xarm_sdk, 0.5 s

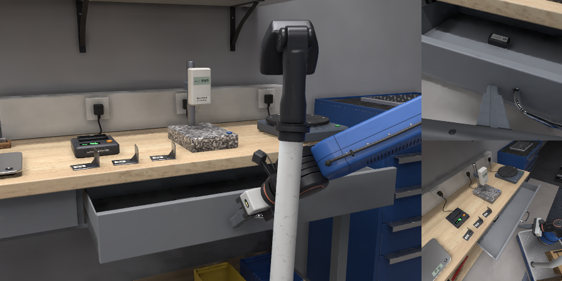R 312 392 790, 41 64 -65, 84 -55 -1, 0. Camera -622 91 1214, 91 36 -21, 36 -93 -1
arm.set_servo_cartesian([312.4, 392.2, 789.7, -179.4, -49.5, 56.4])
arm.set_gripper_position(0)

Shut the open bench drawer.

arm.set_servo_cartesian([385.0, 464.9, 789.0, -179.0, -51.8, 55.9])
